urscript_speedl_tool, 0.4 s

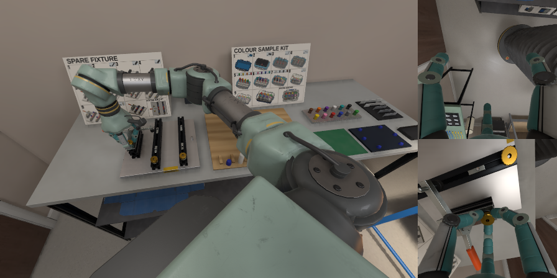R -293 450 375, 0 100 0, -63 0 -78, 18, tips 0 -16 146, 16 6 146, -14 10 146. L -435 228 -96, 0 100 0, 73 0 68, 142, tips 0 82 147, 71 -41 147, -71 -41 147. Base. Head -43 49. Camera 551, 0 75 66, 100 0 0

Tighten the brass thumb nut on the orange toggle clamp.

speedl(in_tool([-0.001, 0.000, 0.000, -0.02, -0.01, 0.61]), a=5) # right
rq_move(230) # right
set_thumb([0.000, 0.000, 0.000]) # right
set_index([-0.003, 0.006, -0.003]) # right
set_middle([-0.002, -0.005, 0.001]) # right
speedl(in_tool([0.001, 0.001, 0.000, 0.00, 0.00, 0.00]), a=5) # left
rq_move(0) # left
set_thumb([0.000, 0.000, 0.000]) # left
set_index([0.000, 0.000, 0.000]) # left
set_middle([0.000, 0.000, 0.000]) # left
set_base([0.000, 0.000, 0.000])
set_head([0.00, 0.00])
